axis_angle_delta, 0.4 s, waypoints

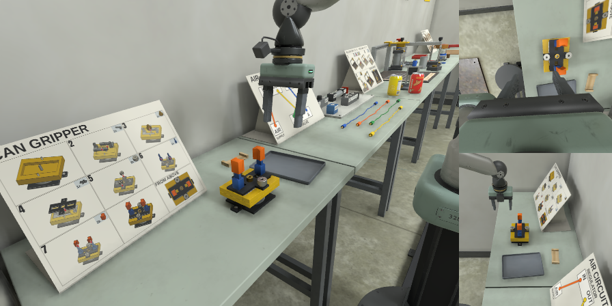R 297 -363 1038, 15 0 -99, 1 -100 0, 70. Camera 804 -42 1229, -65 -64 -41, -67 73 -8

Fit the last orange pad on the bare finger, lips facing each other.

done
